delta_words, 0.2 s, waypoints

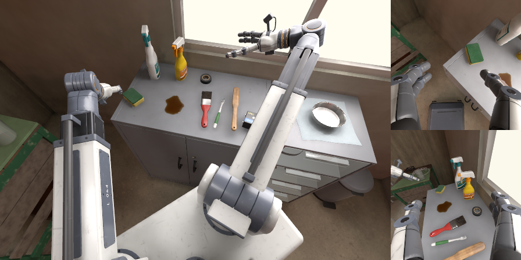R 153 426 635, -85 39 36, 43 12 90, 126, tips 0 -75 146, 12 74 147, -12 74 147. L -348 553 490, -22 82 54, 86 -10 50, 95, tips 0 56 146, 12 -56 147, -12 -56 147. Camera 736, 0 85 53, 100 0 0

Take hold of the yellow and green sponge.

R right 0 tipaway 0 L right 24 down 27 away 43 ccw 6 tipleft 3 close 2t500499500i500503500m500503500
